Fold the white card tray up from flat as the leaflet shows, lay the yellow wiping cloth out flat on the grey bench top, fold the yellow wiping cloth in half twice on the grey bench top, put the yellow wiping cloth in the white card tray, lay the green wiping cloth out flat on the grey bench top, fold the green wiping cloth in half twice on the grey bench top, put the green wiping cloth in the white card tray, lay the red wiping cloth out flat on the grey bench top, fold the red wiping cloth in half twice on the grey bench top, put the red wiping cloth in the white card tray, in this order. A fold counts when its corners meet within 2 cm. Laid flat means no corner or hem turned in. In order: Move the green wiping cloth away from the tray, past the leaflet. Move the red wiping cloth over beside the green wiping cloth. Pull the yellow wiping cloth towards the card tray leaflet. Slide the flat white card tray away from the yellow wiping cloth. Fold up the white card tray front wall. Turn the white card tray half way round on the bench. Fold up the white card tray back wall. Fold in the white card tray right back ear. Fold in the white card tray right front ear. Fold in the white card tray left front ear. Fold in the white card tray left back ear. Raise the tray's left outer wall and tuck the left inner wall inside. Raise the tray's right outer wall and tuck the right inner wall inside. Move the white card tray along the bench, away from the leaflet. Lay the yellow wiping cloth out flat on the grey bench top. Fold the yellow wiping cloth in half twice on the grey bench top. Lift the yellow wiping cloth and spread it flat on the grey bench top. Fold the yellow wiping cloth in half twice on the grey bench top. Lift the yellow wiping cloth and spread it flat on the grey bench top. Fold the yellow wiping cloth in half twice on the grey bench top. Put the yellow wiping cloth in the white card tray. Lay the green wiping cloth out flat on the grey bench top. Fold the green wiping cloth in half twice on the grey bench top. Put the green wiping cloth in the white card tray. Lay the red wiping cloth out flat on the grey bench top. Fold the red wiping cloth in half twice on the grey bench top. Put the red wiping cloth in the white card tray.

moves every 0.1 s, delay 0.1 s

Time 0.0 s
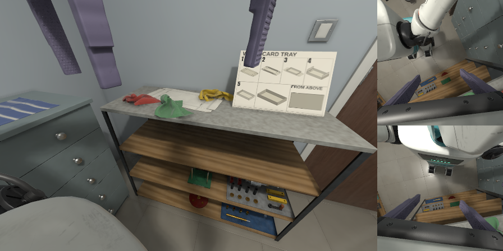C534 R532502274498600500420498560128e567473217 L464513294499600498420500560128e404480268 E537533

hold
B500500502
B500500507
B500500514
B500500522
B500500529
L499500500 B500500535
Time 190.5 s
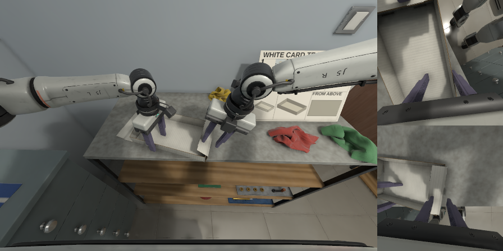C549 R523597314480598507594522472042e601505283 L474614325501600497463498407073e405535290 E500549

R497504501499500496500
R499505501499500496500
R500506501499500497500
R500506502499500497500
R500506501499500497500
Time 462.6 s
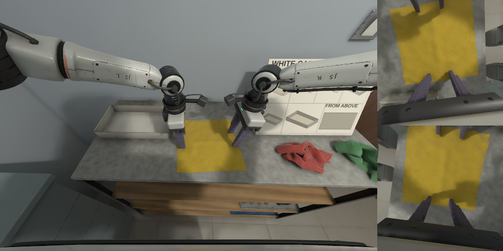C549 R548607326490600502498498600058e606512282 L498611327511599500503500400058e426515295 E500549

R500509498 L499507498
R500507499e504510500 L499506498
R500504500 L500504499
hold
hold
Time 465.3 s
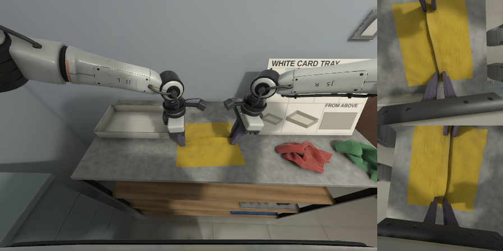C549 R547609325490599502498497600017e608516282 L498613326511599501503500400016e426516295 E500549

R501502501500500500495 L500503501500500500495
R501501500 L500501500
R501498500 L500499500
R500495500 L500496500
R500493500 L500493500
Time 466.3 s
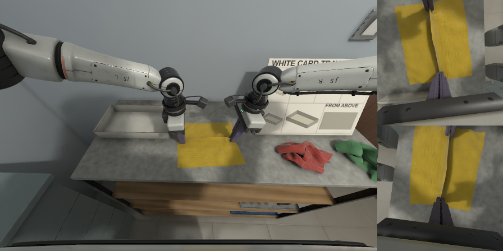C549 R547607325490600502498498600002e608515282 L498611326511599501503501400002e425515295 E500549

R501481499499502501500 L500480503499502499500
R502477498500502501500 L501477502500502499500
R502478497499502501500 L500478501500502499500
R501478497499503501500 L501478500499502500500
R500479496499503500500 L502478501499502500500
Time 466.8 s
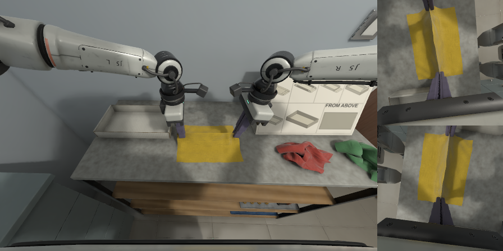C549 R548596324488599501501499600002e611512279 L498601326513599500499500400002e424511293 E500549

R500477494498501500500 L502477497498502500500
R499476493496500500500e499489496 L500475494497501500500
R499476491496500500500 L499475491496500500500
R500477489496500500500 L499478488496500500500
R501481486496500500500 L499482486496500500500
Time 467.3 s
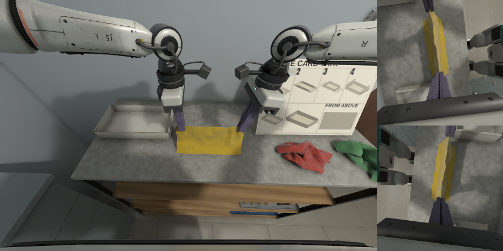C549 R548584321488599497503504600002e611507276 L499588323513599495498495400002e423506291 E500549

R501487484496500500500 L500487484496500500500
R500494482495500500500 L500494482496500500500
R500498480495500500500 L499498480496500500500
R499499477496500500500 L499500477496500500500e496496497
R499499474497500500500 L500500474496500500500
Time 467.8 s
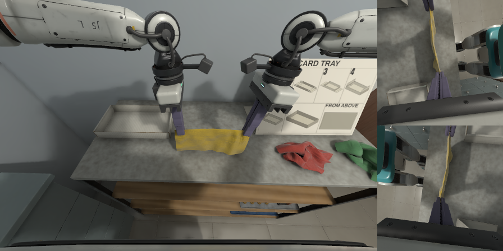C549 R548579312488599490503511599002e613505273 L499583315513598488498489401002e421504289 E500549

R499498471496500500500e506496491 L500499471496500500500
R499498470496500500500 L500499470496500500500
R499499471496500500500 L499500471496500500500
R499499471495500500500 L499500471495500500500
R500499472495500500500 L500499473495500500500
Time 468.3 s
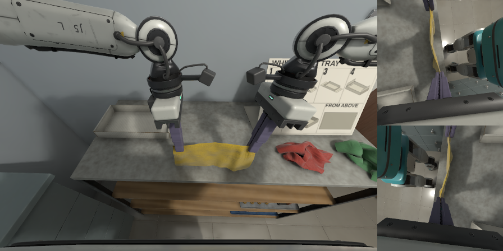C549 R548578297488598484503517599002e617504268 L498583299513597482498482402002e418502288 E500549

R500500474496500500500 L499500474496500500500
R499503474496500500500 L499503475496500500500e498497498
R499507474496500500500 L499506476496500500500
R499511478496500500500 L499510479496500500500
R500513484496500500500e502503500 L499512484496500500500
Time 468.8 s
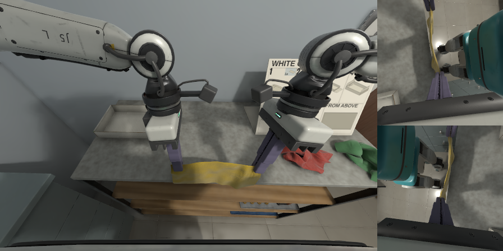C549 R548580281488596476503525597002e621506265 L498585284513596474498474403002e416501287 E500549

R500509492 L499508491
L500503497
hold
hold
hold
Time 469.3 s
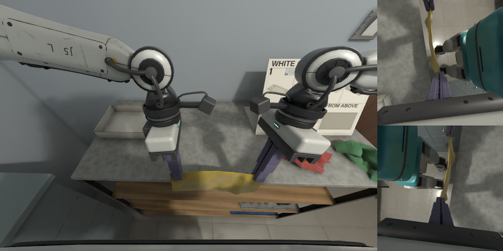C549 R548583278488596473503527596002e621507265 L498588280513595472498472404002e416503288 E500549

R500509500 L500508500
R500518501 L499517500
R500520501 L500520501
R500517501 L501517503
R500512504 L501513506
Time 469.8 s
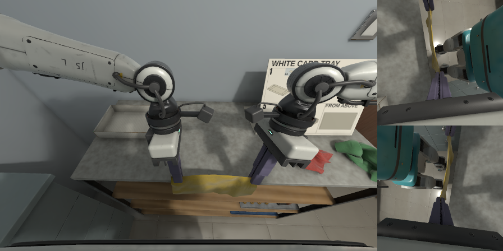C549 R548590279488596473503528596002e621509267 L498595281513595471498471404002e416506289 E500549

R500508510 L500509511
R500505518 L500506517
R501504523e494500507 L500504522
R501504525 L500503524
R501504526 L500503525
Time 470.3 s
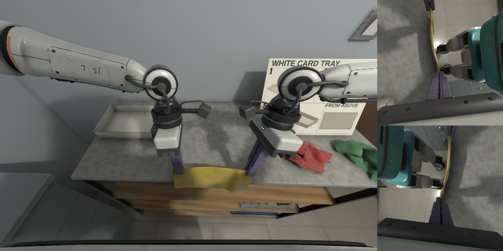C549 R548594287488596473503528596002e619510270 L498599289513595471498471404002e417509291 E500549

R501505527 L501505526e508504504
R501507528 L502506527
R501507529 L502506529
R500507531 L501507530
R500507531e486503513 L500507530
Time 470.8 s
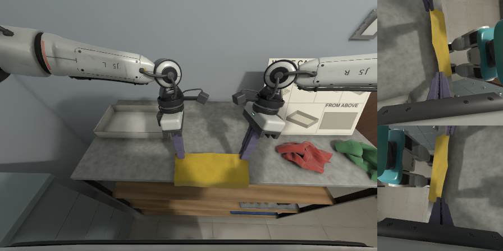C549 R548597302488595473503528596002e613513277 L498601304513595471498471404002e421513293 E500549

R501507530 L499508529
R501507528 L499508528
R501507526 L500508527
R501507524 L501507526
R500506523501500500500 L501507524
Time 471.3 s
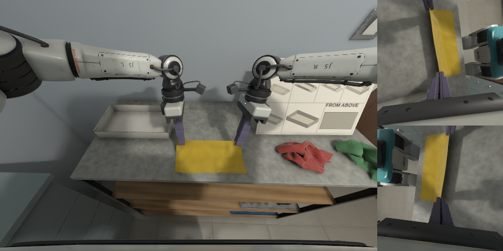C549 R548600316488595473503528596002e606516284 L498605318513595471498471404002e427519296 E500549

R500507522502500500500 L500507522502500500500
R500507522 L500507521
R500507521 L501507520
R500507519e487504508 L502507518
R501507517501500500500 L501506517501500501500
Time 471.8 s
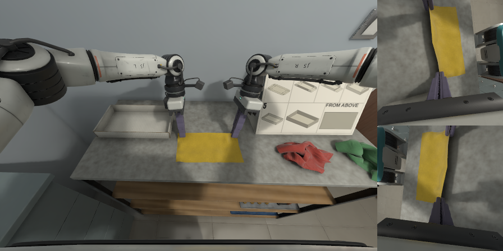C549 R548604329488596474503527596002e599520289 L499609331513595472497472404002e434525298 E500549

R501506515 L501505515
R501503509 L501503509501500500500
L500502503
R500500500501500500500
R500500500
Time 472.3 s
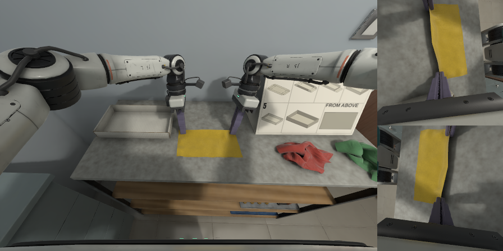C549 R549606334488596475503526597002e595522291 L499611336513595473498473404002e439528299 E500549

hold
R500500501500500500514 L500500501500500500514
R500500504502500500500 L500499504502500500500
R499499507504500500531 L501499507504500500531
R499498508504500500500 L500499508505500500500
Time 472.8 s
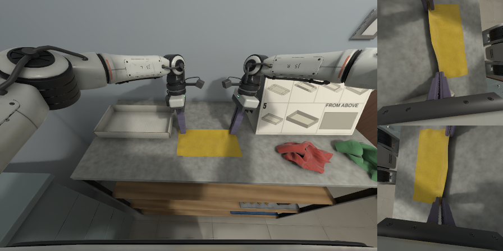C549 R549606335488596476503524597007e595522291 L499611337513596474498474403002e438528298 E500549

R499498507504500500521 L500498507505500500532
R500497506505500500500 L500496506504500500500
R500496504505500500500 L500495504505500500500
R500493502505500500500 L500494503505500500500e493487497
R501490501505500500500 L500491502505500499500
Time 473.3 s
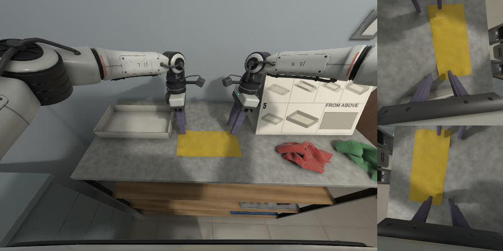C549 R548605338488598485503515599050e597520290 L499609340512598484497484401050e437525298 E500549

R501486500505500500500 L500486501505500500500
R501483500505500500500 L499482500505500500500
R500479500506500500500 L500479499505500500500
R500478499505500500500 L501479499505500500500
R500486499503500500500 L500486499503500500500
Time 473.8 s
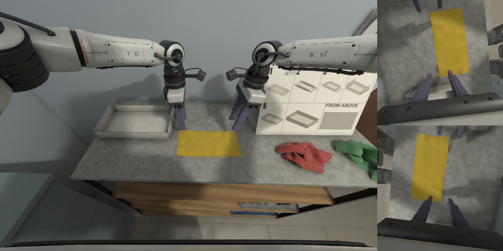C549 R549595338488599496503505600050e602514286 L499600341513599494497494400050e432516296 E500549

hold
hold
hold
R499500496501506501500 L500499498500505500500
R498500492502512501504 L499498497501510500504
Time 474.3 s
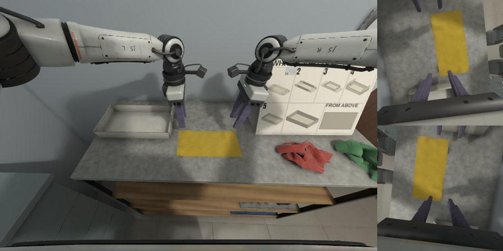C549 R549593338488599498504503600050e603512284 L499598341513599495497495400050e431514295 E500549

R498500491503514502500e510492490 L499498496501513500500
R498501490503514502500 L499498496501513500500
R498501491503514502500 L498499496500513500500
R498501491503513502504 L498499496500512500507
R498501491503513502500 L499499497501512500500
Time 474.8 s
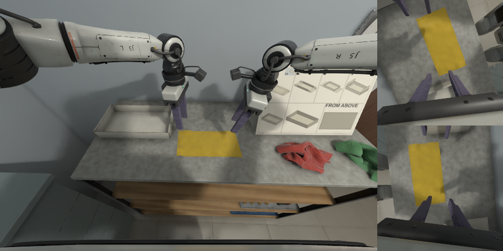C549 R548593333485599507530498595058e608509279 L499597338511599493473497404058e430514295 E500549

R497501491503514502500 L500498497501513500500
R496501491503514503500 L500499497500513500500
R497501492503514503503 L499499498500512500504
R497501492502514502500 L499499498501512500500
R497501492502513502500e505500495 L499500497501513500500
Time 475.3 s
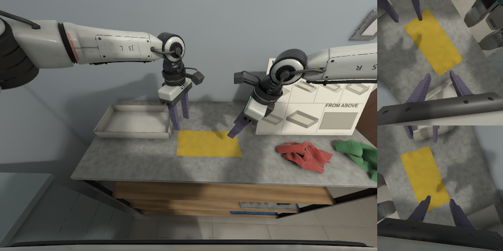C549 R546594328484597517554494584061e613507274 L499596335510599492451498413061e429515295 E500549

R497501493503513502500e507505496 L499500497500513500500
R496501493503514502505e507508497 L500500498500512500505
R496501493503514502500 L501500499501512500500
R496501493503514502500 L500500498501513500500
R495501493503514502500 L499500498500513500500
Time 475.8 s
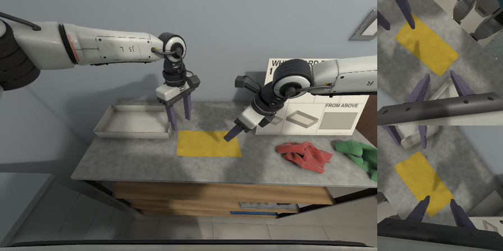C549 R545595323486595526574492567066e616509272 L499596333508599492432499427066e429515296 E500549

R495502493503514502504 L499500499500512500504
R495502494503513502500 L500500499501512500500
R496502494503513502500 L500500499501513500500
R494502493505513502500 L500500499500513499500
R492502493507512503506 L502500500499513499506
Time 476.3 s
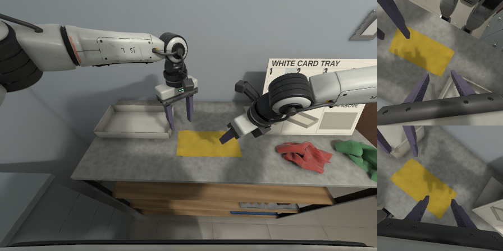C549 R542595320490593534587492548070e615508273 L499596332506599491418500443070e429516296 E500549

R489502494509510504500 L504501500498513500500
R487502493509510504500 L506502499498513500500e511501502
R485502493508511503500 L508503499499513499500
R483502494509511503506e476503521 L509503500499513499506
R483503495509510503500 L510504500498512500500
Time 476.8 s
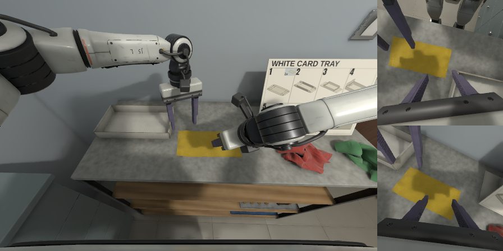C549 R535597315494586551596492525082e609509279 L501597330505599487405500468082e433518297 E500549

R483503495509510504500 L512504500499513500500
R484503496509511504500 L514505499499513499500
R484503497509511504506 L514506499499513499506
R487503499509510504500e465513519 L515506500499513500500
R491504501508510503500 L518506500499512500500
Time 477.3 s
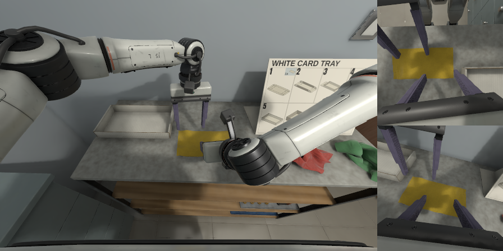C549 R526599312500575566600496505088e592515291 L508599329502599483400500492088e442522298 E500549

R493506501505506502500 L525510499499507500500
R493508500 L532515500
R496508500 L533517500
R498508499 L528517500
R499508499 L515515500
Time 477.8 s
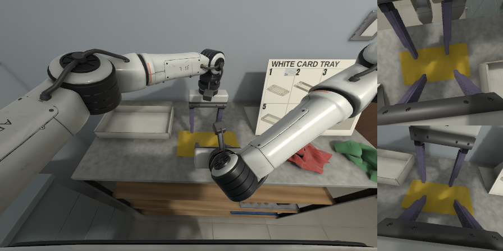C549 R523603312503571571600499497088e582521296 L522607328500598481400500501088e459529297 E500549

R499508500 L504513500
R499508500 L500511501
R500508500 L500510500
R500509500 L500508500
R499509499e495504501 L500506500
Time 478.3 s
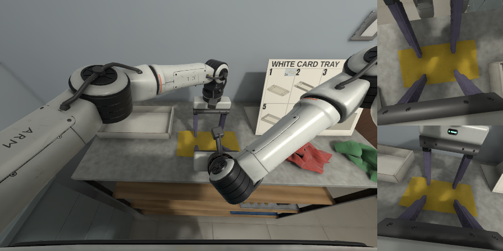C549 R523607312503571570600499498088e580525297 L525613328500598482400500501088e464533296 E500549

hold
R500503499
hold
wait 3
R500503500499500500490 L500503500500500500490
R500503500499500500490 L500503500500500500490
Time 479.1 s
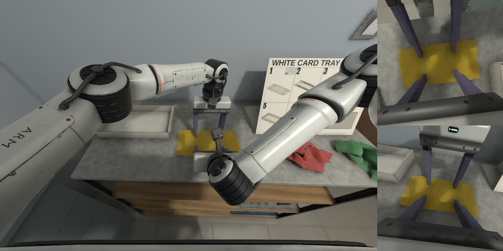C549 R522607312503570571600499497088e579524297 L525612329500598482400500501088e464533296 E500549

R500503500499500500490 L499503500500500500490
hold
hold
L500503500
R501503500499500500493 L500503500499500500493
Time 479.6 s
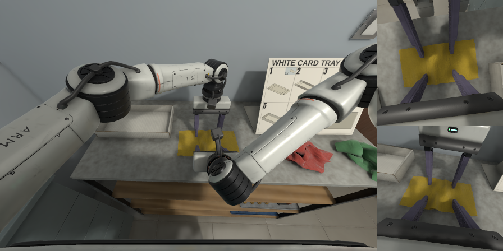C549 R522607312503570571600499497079e579524297 L525612329500598483400500501079e463533296 E500549

hold
hold
R500503500499500499504 L500503500500501500504
R500503500499500500504
R500503499499500500500
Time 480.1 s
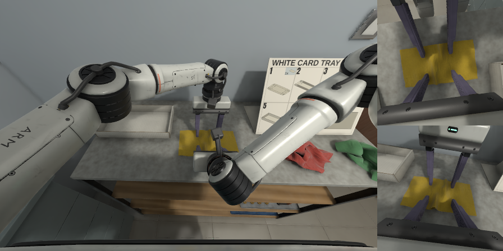C549 R522607312503570571600499497072e579524297 L525612329500598482400500501072e463533296 E500549

R501503499
hold
R501503499499500500492 L500503500500500500492
hold
L500503500499500500492
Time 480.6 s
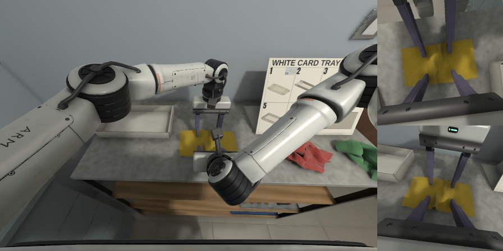C549 R522607312503570571600499497064e579524297 L525612329500598483400500501073e463533296 E500549

hold
hold
hold
R501503500499500500493 L500503500500500500492
hold
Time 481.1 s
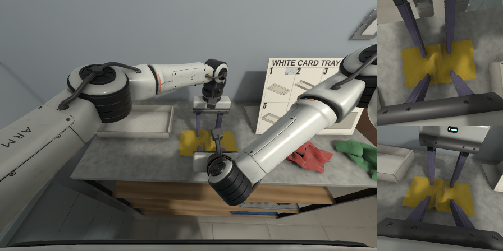C549 R522607312503570571600499497064e579525297 L525612329500598482400500501065e464533296 E500549

hold
hold
hold
hold
R500503500499500499492 L500503500500500500492
hold
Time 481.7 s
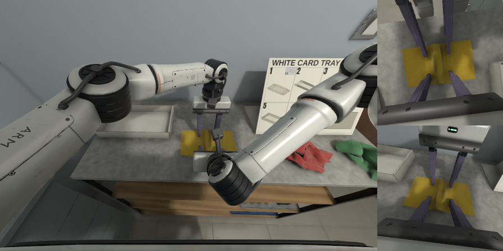C549 R522607312503570571600499497058e579525297 L525612329500598482400500501057e463533296 E500549

hold
hold
hold
hold
R501503500499500500493 L500503500499500500493
hold
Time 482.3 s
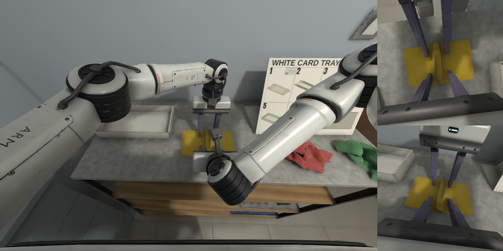C549 R522607312503570571600498497049e579525297 L525612329500598483400500501050e463533296 E500549

R500503499
hold
hold
hold
R501503500499500500492 L500503500500500500492
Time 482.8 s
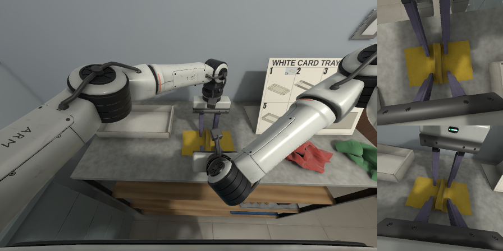C549 R522607312503570571600499497043e579525297 L525612329500598482400500501043e464533296 E500549

hold
hold
hold
L500503500500500500504
hold
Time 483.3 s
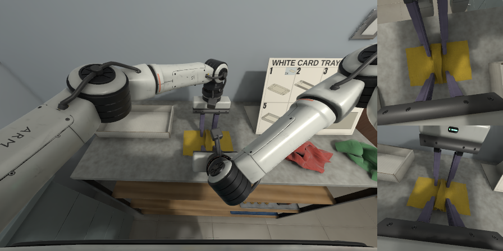C549 R522607312503570571600499497035e579525297 L525612329500598482400500501035e463533296 E500549

R501503500499500500492 L500503500499500500492
hold
hold
hold
hold
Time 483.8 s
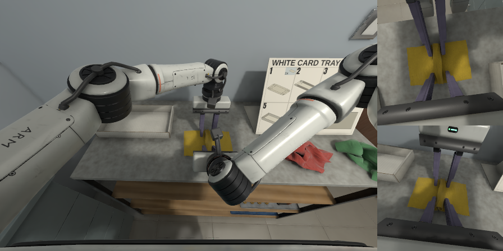C549 R522607312503570571600499497028e579525297 L525612329500598482400500501036e464533296 E500549

hold
R501503499499500500493 L500503500500500500493
hold
hold
hold
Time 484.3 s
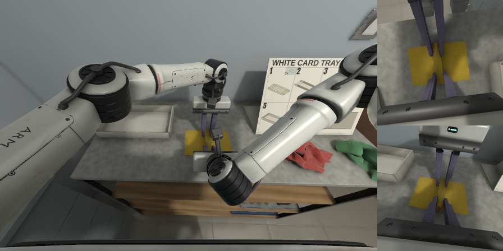C549 R522607312503570571600499497021e579525297 L525612329500598482400500501021e463533296 E500549

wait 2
R500501500499500499493 L500501500500500500493
R500500500499500499490 L500500500500500500490
R500499500 L500499500
R501499499499500500490 L500498500
R501499500499500500495
R500499500 L500499499500500500495
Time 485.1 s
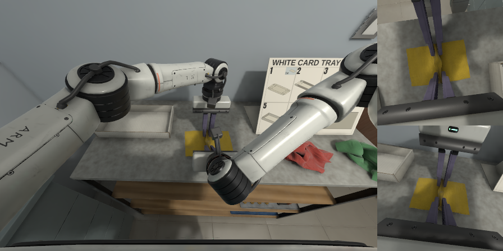C549 R522607312503571570600498497011e579524297 L525612329500598482400500501011e463532296 E500549

R499499500500500500503 L500499499
hold
R500500500
R500500500500500500495
hold
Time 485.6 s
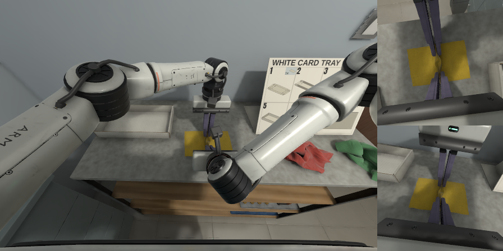C549 R522607312503571570600498497005e579524297 L525611328500598482400500501006e463532296 E500549

R501500500 L501500500
hold
hold
hold
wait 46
R499492500 L500492501
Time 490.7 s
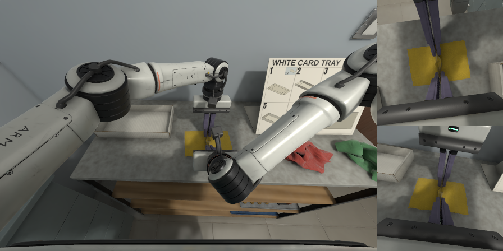C549 R522607312503571570600498497003e580524297 L525611328500598482400500501006e463532296 E500549

R498484501500500501500 L500484502
R499480502e506484496 L499480503
R501480503 L499481504
R501481503 L500481504
R500481502 L500480503
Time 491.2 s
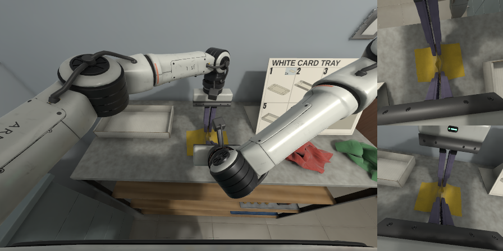C549 R522599313503571570600499497003e582518295 L525604330500598482400500501006e463529296 E500549

R499478502500499500500 L499477503500499499500
R499475503500498500500e510480492 L499475504500498499500
R500473504500497500500 L499474505500498500500
R500474504500497500500 L498475504500498501500
R500480504500497500500 L498479504500497500500
